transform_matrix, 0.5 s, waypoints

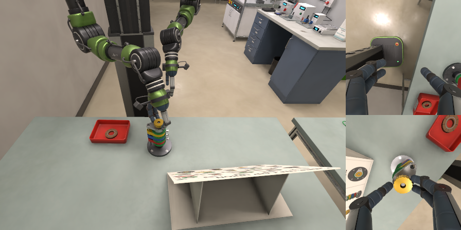R 488 50 1015, 0 -1 -100, -92 -39 1, 37, tips 0 -31 145, 12 24 147, -12 24 146. L 244 154 991, 0 -1 -100, 99 -11 0, 73, tips 0 46 146, 12 -44 146, -12 -45 147. Base. Camera 919 -17 1482, -68 19 -70, 24 97 4
right matrix: 0.391 -0.921 -0.003 0.488 -0.921 -0.391 -0.006 0.050 0.004 0.005 -1.000 1.015; gripper: 0.037; thumb: 0.000 -0.031 0.145; index: 0.012 0.024 0.147; middle: -0.012 0.024 0.146
left matrix: 0.113 0.994 -0.003 0.244 0.994 -0.114 -0.006 0.154 -0.006 -0.003 -1.000 0.991; gripper: 0.073; thumb: 0.000 0.046 0.146; index: 0.012 -0.044 0.146; middle: -0.012 -0.045 0.147
base: 0.000 0.000 0.000

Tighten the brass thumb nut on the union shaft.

right matrix: -0.323 -0.946 -0.006 0.488 -0.946 0.323 0.005 0.050 -0.003 0.007 -1.000 1.015; gripper: 0.016; thumb: 0.000 -0.001 0.133; index: 0.012 0.000 0.138; middle: -0.012 0.000 0.138
left matrix: 0.114 0.993 -0.002 0.245 0.993 -0.114 -0.009 0.155 -0.009 -0.001 -1.000 0.991; gripper: 0.074; index: 0.012 -0.045 0.146
base: 0.000 -0.001 -0.001
